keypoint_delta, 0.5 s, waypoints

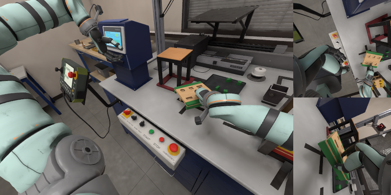R 191 385 378, 28 87 41, -24 -34 91, 13, tips 15 23 104, 13 60 105, 6 37 52. L -129 148 454, 87 41 -27, 39 -91 -11, 21, tips 13 -23 104, 21 -56 105, 6 -56 105. Base. Head 46 33. Camera 498, -10 66 75, 99 15 0

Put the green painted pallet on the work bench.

R500582499497495512503504489t502532485i505465483m500500500 L500500500499504500502496499t500500500m500500500 B500500500 E499500
